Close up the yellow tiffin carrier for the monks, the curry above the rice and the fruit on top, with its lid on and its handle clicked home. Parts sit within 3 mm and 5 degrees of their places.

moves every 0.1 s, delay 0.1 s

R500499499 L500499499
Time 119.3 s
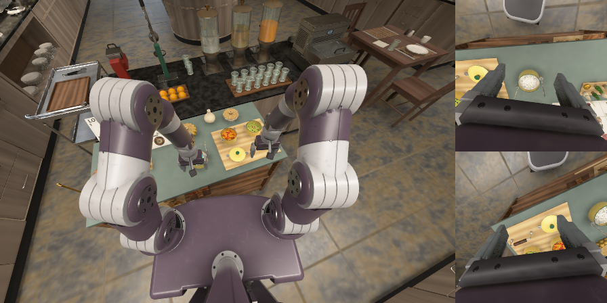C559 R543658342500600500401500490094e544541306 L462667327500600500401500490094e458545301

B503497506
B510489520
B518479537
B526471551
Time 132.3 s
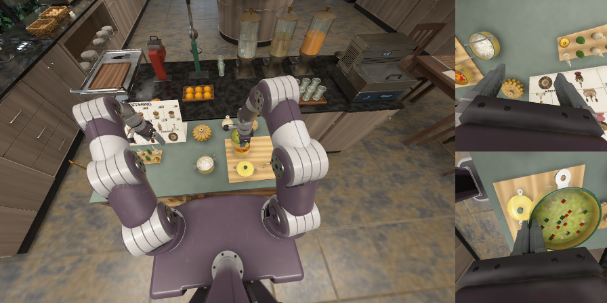C559 R517673363501600501486499599006e528559324 L402671369518598502409516537094e418571319

R467494486501491500500
R466495487500491500500
R466496487500492501500
R466498487501492501500
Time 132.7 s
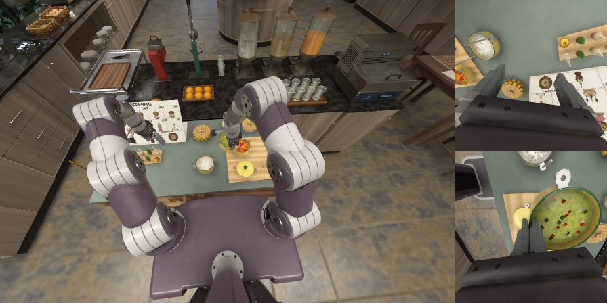C559 R501672357501600500471500596006e520558320 L402671369518598502409516537094e418571319

R467498487501492501500
R468499487501492501500
R470501487501492501500
R472502489501493501500
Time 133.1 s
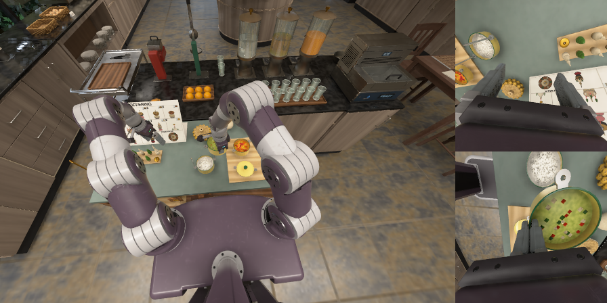C559 R487672352501600501460499592006e512559317 L402671369518598502409516537094e418571319

R474502491501495501500
R477503491501496500500
R479502492
R481501493
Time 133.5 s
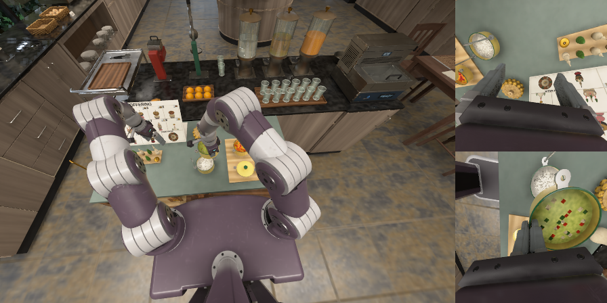C559 R478674349501600501456500590006e505562314 L402671369518598502409516537094e418571319

R484500495
R487500496
R490500497
R492499497
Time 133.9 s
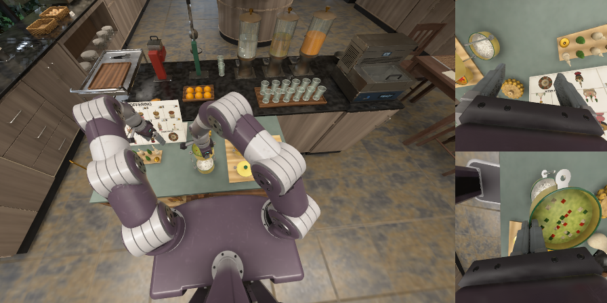C559 R472675347501600501456499590006e502564314 L402671369518598502409516537094e418571319

R495499498
R498499499500500501500
hold
R501498499501500501500
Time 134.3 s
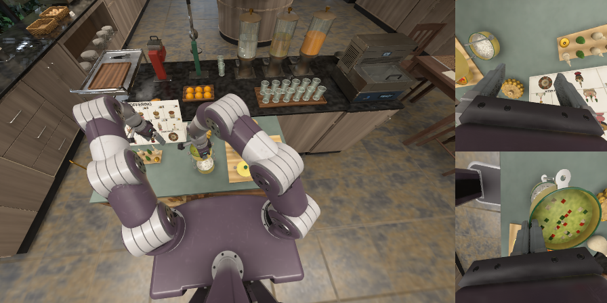C559 R470675347501600500456500590006e501565314 L402671369518598502409516537094e418571319

hold
hold
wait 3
R502498500
hold
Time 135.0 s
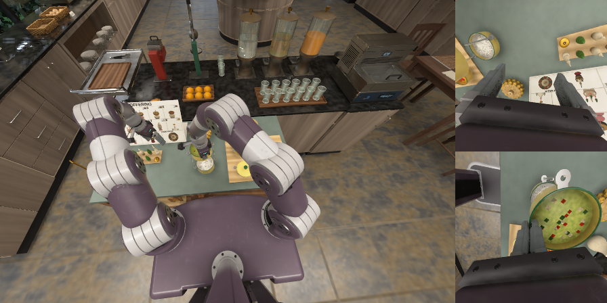C559 R470675347500600501456499590006e501565313 L402671369518598502409516537094e418571319

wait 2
R501498499
R501500499
R501502500
R501504500
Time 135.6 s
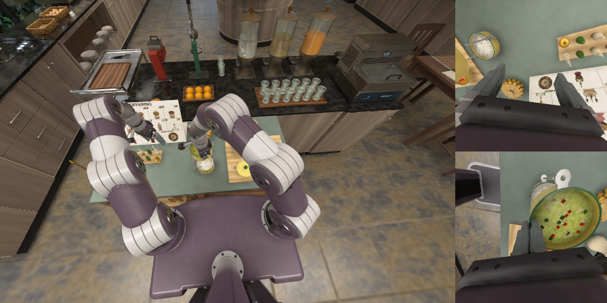C559 R470676347500600501456499590006e501565314 L402671369518598502409516537094e418571319

R501506500501501501500
R501509499
R501510499500501500500
R501510500
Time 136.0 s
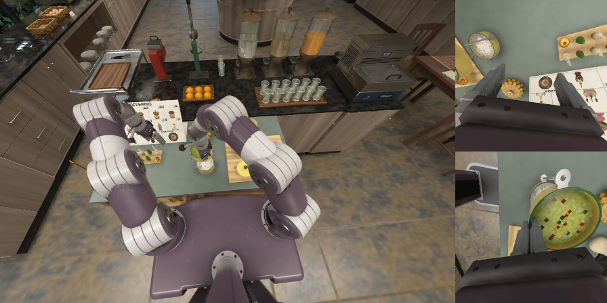C559 R470681347500600500457500590006e500569315 L402671369518598502409516537094e418571319

R501510500
R501509499
R501506498
R501504498
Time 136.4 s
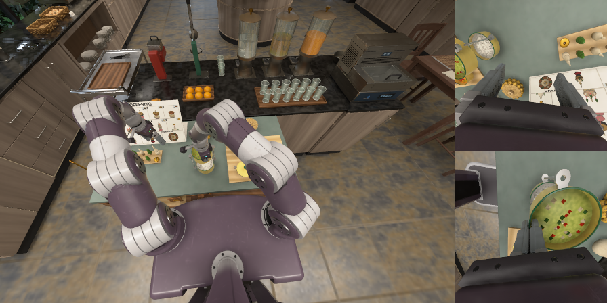C559 R470686347500600500457500590006e499572316 L402671369518598502409516537094e418571319

R501502499
R501501500
hold
hold
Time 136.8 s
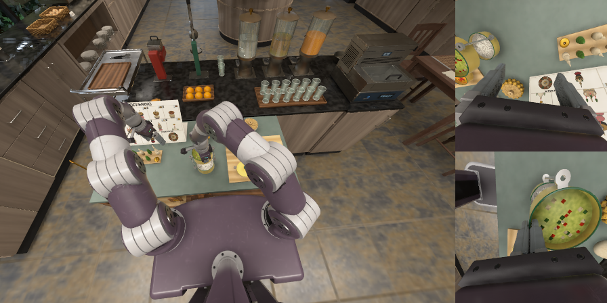C559 R470687347500600500457500590006e498573317 L402671369518598502409516537094e418571319

hold
R501498499
R501499499
R501502499501501501500
R501504499
R501505499
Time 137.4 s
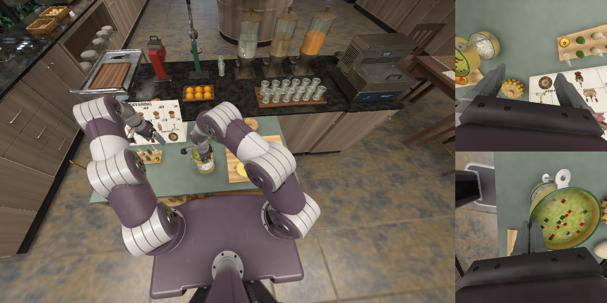C559 R470689347500600500458500591006e498575317 L402671369518598502409516537094e418571319

R501505499
R501505499
R501505499
R501504499
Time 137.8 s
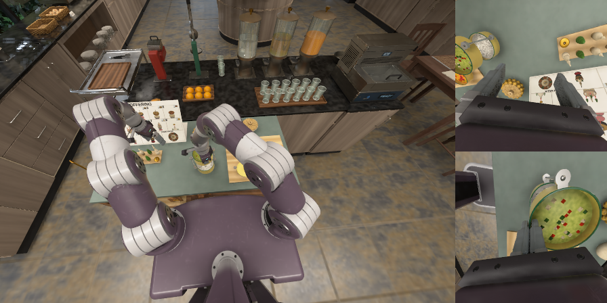C559 R470692347500600500458500591006e497577318 L402671369518598502409516537094e418571319

R501504499
R502503499
R502501499
hold
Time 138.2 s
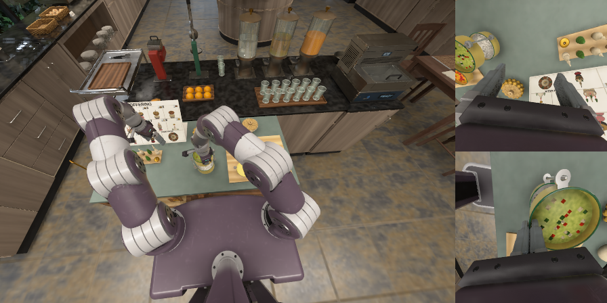C559 R470694347500600500458500591006e497579318 L402671369518598502409516537094e418571319

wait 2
R501498499
R501499499
R501501499
R501502499
